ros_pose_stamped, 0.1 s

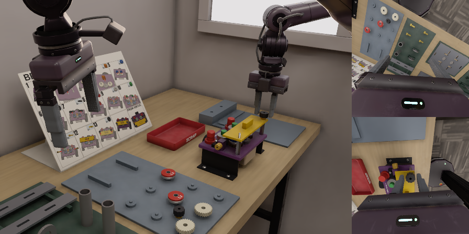R 441 -378 140, 0 1 -100, -100 -4 0, 34. L 523 285 304, -4 -14 -99, -36 93 -11, 110. Base. Camera 85 652 541, 51 -77 -38, -82 -57 3
right_pose: {position: {x: 0.4407, y: -0.3779, z: 0.1402}, orientation: {x: -0.720, y: 0.694, z: 0.002, w: 0.002}}
right_gripper: {position: 0.0339}
left_pose: {position: {x: 0.5233, y: 0.2850, z: 0.3044}, orientation: {x: 0.182, y: -0.981, z: 0.064, w: 0.032}}
left_gripper: {position: 0.1100}
base: {forward: 0.0000, left: 0.0000, turn_left: 0.000}

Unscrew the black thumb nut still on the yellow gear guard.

right_pose: {position: {x: 0.4411, y: -0.3778, z: 0.1403}, orientation: {x: -0.534, y: 0.846, z: 0.002, w: 0.002}}
left_pose: {position: {x: 0.5232, y: 0.2854, z: 0.3039}, orientation: {x: 0.183, y: -0.981, z: 0.064, w: 0.032}}
base: {forward: 0.0000, left: 0.0001, turn_left: 0.000}
